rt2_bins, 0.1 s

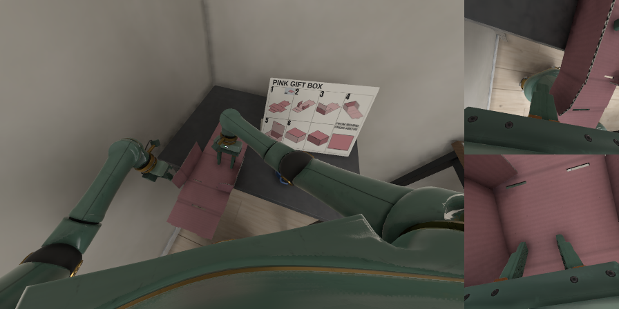R 464 -51 867, -29 18 -94, 51 86 0, 50. L 422 176 889, -3 -32 -95, -49 -82 30, 0. Base. Camera 105 -13 1461, 56 -11 -82, -19 -98 0

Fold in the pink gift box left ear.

0 128 128 128 128 128 128 137 128 128 128 128 128 128 255 128 128 128
